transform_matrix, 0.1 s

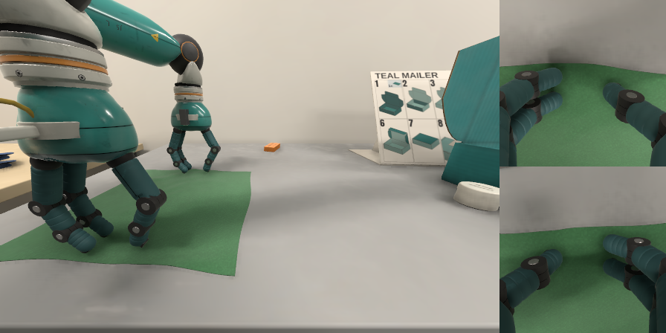R 342 151 22, 1 0 -100, 8 100 0, 35, tips 0 -26 145, 12 25 147, -12 25 147. L 582 133 20, 0 1 -100, -7 -100 -1, 35, tips 0 26 145, 12 -25 147, -12 -25 147. Base. Head 0 19. Camera 189 0 152, 95 0 -33, 0 -100 0
right matrix: -0.997 0.076 0.008 0.342 0.076 0.997 -0.001 0.151 -0.008 0.000 -1.000 0.022; gripper: 0.035; thumb: 0.000 -0.026 0.145; index: 0.012 0.025 0.147; middle: -0.012 0.025 0.147
left matrix: 0.997 -0.072 -0.004 0.582 -0.072 -0.997 0.006 0.133 -0.004 -0.006 -1.000 0.020; gripper: 0.035; thumb: 0.000 0.026 0.145; index: 0.012 -0.025 0.147; middle: -0.012 -0.025 0.147
base: 0.000 0.000 0.000
head: 0.000 0.331

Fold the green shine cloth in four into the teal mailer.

right matrix: -0.997 0.076 0.008 0.342 0.076 0.997 0.000 0.151 -0.008 0.001 -1.000 0.019; thumb: 0.000 -0.027 0.145; index: 0.012 0.026 0.147
left matrix: 0.997 -0.071 -0.002 0.582 -0.071 -0.997 0.005 0.133 -0.003 -0.005 -1.000 0.017; index: 0.012 -0.026 0.147; middle: -0.012 -0.026 0.147
head: 0.002 0.331
